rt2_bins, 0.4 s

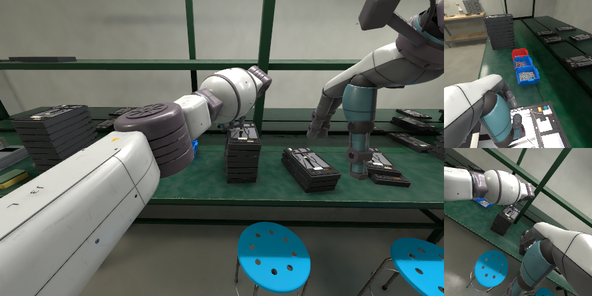R 568 -196 355, 0 0 -100, 100 0 0, 119, tips 21 -13 152, 30 130 154, 6 130 155. L 1044 -30 198, 41 -19 -89, 10 -96 25, 5, tips 24 -40 133, 26 -76 135, 9 -54 93. Camera 269 2 507, 88 2 -47, 2 -100 0

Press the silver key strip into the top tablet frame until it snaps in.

0 128 128 128 128 128 128 0 128 128 128 128 128 128 128 128 128 128 128 125 128 128 128 244 128 128 128 128 128 128 128 128 128
